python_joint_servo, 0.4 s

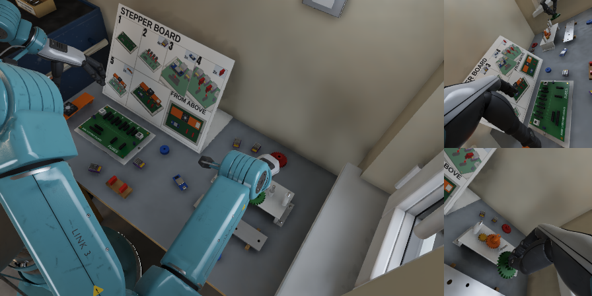R joints -47 38 48 120 47 -58 14, 249 -553 151, -1 -2 -100, 91 -41 0, 0, tips 16 37 124, 21 42 123, 4 54 127. L joints 39 20 -59 119 33 -80 18, 367 -15 180, 0 0 -100, -59 80 0, 96, tips 15 12 123, 21 -106 124, 4 -106 125. Torso joints 407. Base. Camera -119 -539 786, 57 12 -81, 31 -95 7
right.servo_j([-0.813, 0.655, 0.832, 2.096, 0.813, -1.007, 0.253])
right.gripper.move(0.000)
right.move_thumb(0.016, 0.037, 0.124)
right.move_index(0.021, 0.042, 0.123)
right.move_middle(0.004, 0.054, 0.127)
left.servo_j([0.672, 0.356, -1.023, 2.073, 0.573, -1.388, 0.313])
left.gripper.move(0.096)
left.move_thumb(0.015, 0.012, 0.123)
left.move_index(0.021, -0.106, 0.124)
left.move_middle(0.004, -0.106, 0.125)
torso.move(0.407)
base.move(0.000, 0.000, 0.000)

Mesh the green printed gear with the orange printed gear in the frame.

right.servo_j([-0.724, 0.690, 0.739, 2.107, 0.654, -1.068, 0.360])
right.move_thumb(0.016, 0.050, 0.120)
right.move_index(0.020, 0.039, 0.121)
right.move_middle(0.005, 0.043, 0.121)
